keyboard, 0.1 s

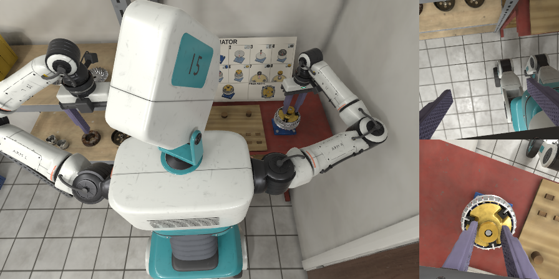R 329 782 666, 0 100 0, -98 0 -19, 40. L -326 581 433, 0 100 0, 100 0 4, 128. Base. Camera 912, -2 83 55, 100 2 0

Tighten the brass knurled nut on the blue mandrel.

R> q13
